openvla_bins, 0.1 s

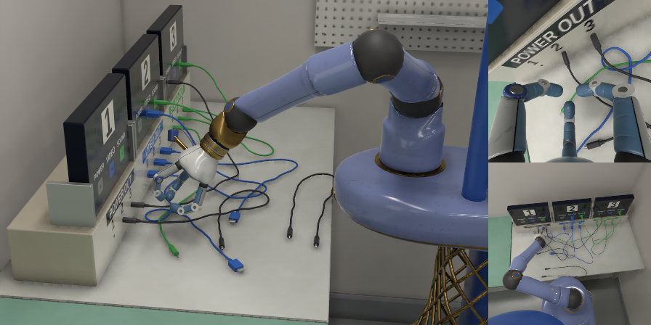R -166 86 1611, -64 73 24, 67 38 63, 23, tips 0 -20 133, 17 10 133, -17 9 132. Base. Camera 1645, 1 -91 -42

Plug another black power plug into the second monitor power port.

134 128 129 130 119 117 42 128 128 128 128 128 128 128 128 128 128 128 128
